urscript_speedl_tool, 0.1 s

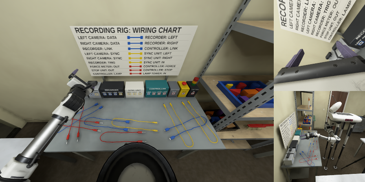R -322 350 456, -20 14 97, 55 83 -1, 110. Base. Head 0 46. Camera 673, 0 72 70, 100 0 0

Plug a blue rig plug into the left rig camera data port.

speedl(in_tool([-0.348, 0.203, 0.017, -0.83, -1.18, 0.34]), a=5)
rq_move(0)
set_base([0.000, 0.000, 0.00])
set_head([0.00, 0.00])
